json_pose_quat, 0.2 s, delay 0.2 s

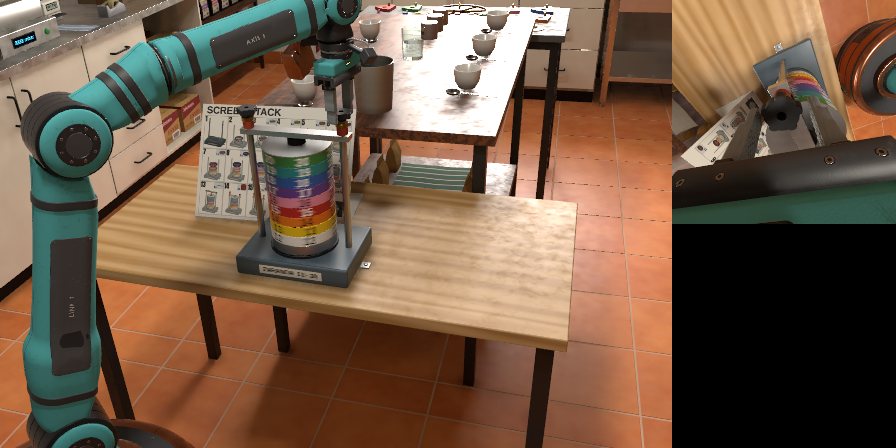R 730 -78 372, 0 0 -100, -95 -31 0, 54. Base. Camera -164 -1085 876, 57 66 -49, 74 -67 -6
{"arm": {"position": [0.730, -0.078, 0.372], "rotation": [0.000, 0.809, -0.588, 0.000], "gripper": 0.054}, "base": [0.000, 0.000, 0.000]}

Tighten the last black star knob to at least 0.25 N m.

{"arm": {"position": [0.731, -0.079, 0.372], "rotation": [-0.001, 0.854, -0.521, 0.000], "gripper": 0.016}}
